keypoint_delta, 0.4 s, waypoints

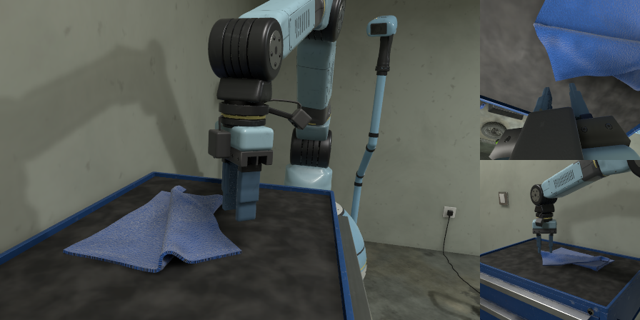R 7 184 504, 0 100 0, -44 0 90, 36. Camera 1216, 1 22 98, 100 -5 0

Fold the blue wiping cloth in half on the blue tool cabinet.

R495556511501501501498501500
